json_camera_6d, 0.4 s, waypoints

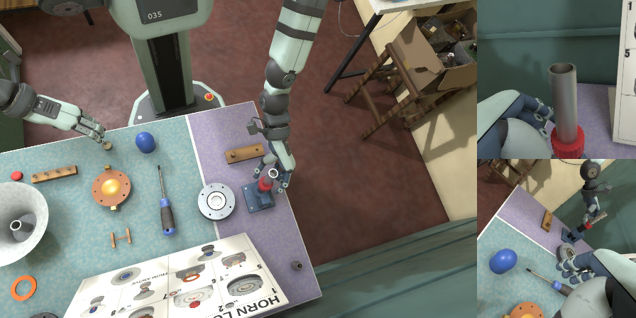R -355 -69 638, -10 35 93, 99 13 6, 81, tips 13 -10 103, 18 89 104, 3 89 105, -11 90 102. L 73 59 716, -47 75 47, -80 -58 12, 34, tips 13 -8 105, 13 -71 105, 5 -36 62, -8 -33 56. Base. Camera 807, 10 -34 -93
{"right": {"position": [-0.355, -0.069, 0.638], "rotation": [0.101, -0.929, 0.357, 0.989, 0.131, 0.062], "gripper": 0.081, "thumb": [0.013, -0.010, 0.103], "index": [0.018, 0.089, 0.104], "middle": [0.003, 0.089, 0.105], "ring": [-0.011, 0.090, 0.102]}, "left": {"position": [0.073, 0.059, 0.716], "rotation": [-0.362, 0.319, -0.876, -0.804, -0.582, 0.121], "gripper": 0.034, "thumb": [0.013, -0.008, 0.105], "index": [0.013, -0.071, 0.105], "middle": [0.005, -0.036, 0.062], "ring": [-0.008, -0.033, 0.056]}, "base": [0.000, 0.000, 0.000]}

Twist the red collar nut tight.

{"right": {"position": [-0.355, -0.069, 0.638], "rotation": [0.101, -0.929, 0.357, 0.989, 0.131, 0.061], "gripper": 0.081, "thumb": [0.013, -0.010, 0.103], "index": [0.018, 0.089, 0.104], "middle": [0.003, 0.089, 0.105], "ring": [-0.011, 0.090, 0.102]}, "left": {"position": [0.071, 0.058, 0.717], "rotation": [-0.023, 0.462, -0.887, -0.986, -0.156, -0.056], "gripper": 0.034, "thumb": [0.013, -0.007, 0.105], "index": [0.013, -0.071, 0.105], "middle": [0.005, -0.036, 0.061], "ring": [-0.008, -0.034, 0.055]}, "base": [0.000, 0.000, 0.000]}
